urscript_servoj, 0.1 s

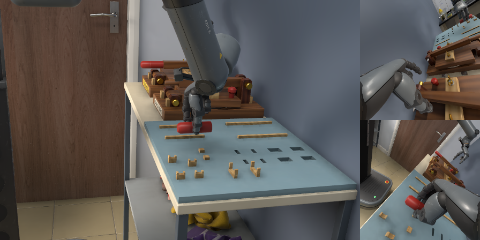R joints 39 98 -94 107 -26 31 59, 349 -328 888, 1 -1 -100, 19 98 -1, 21, tips 16 28 123, 25 65 124, 6 65 124, -13 42 56. L joints 51 58 -53 73 119 -52 -63, 652 234 979, 8 -19 -98, -38 90 -21, 56, tips 17 3 124, 28 -95 125, 6 -44 75, -13 -41 66. Torso joints 767. Base. Camera -91 -1167 1246, 41 85 -34, 91 -41 6
servoj([0.6757, 1.7128, -1.6474, 1.8709, -0.4597, 0.5494, 1.0372]) # right
rq_move(200) # right
set_thumb([0.016, 0.028, 0.123]) # right
set_index([0.025, 0.065, 0.124]) # right
set_middle([0.006, 0.065, 0.124]) # right
set_ring([-0.013, 0.042, 0.056]) # right
servoj([0.8829, 1.0207, -0.9329, 1.2788, 2.0839, -0.9130, -1.1011]) # left
rq_move(107) # left
set_thumb([0.017, 0.003, 0.124]) # left
set_index([0.028, -0.095, 0.125]) # left
set_middle([0.006, -0.044, 0.075]) # left
set_ring([-0.013, -0.041, 0.066]) # left
set_torso([0.767])
set_base([0.000, 0.000, 0.0000])

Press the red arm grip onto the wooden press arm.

servoj([0.6893, 1.7061, -1.6763, 2.0242, -0.5830, 0.4076, 1.1748]) # right
rq_move(238) # right
set_thumb([0.022, 0.067, 0.104]) # right
set_index([0.023, 0.047, 0.117]) # right
set_middle([0.006, 0.045, 0.115]) # right
set_thumb([0.017, 0.002, 0.124]) # left
set_index([0.028, -0.096, 0.125]) # left
set_base([0.000, 0.000, 0.0001])
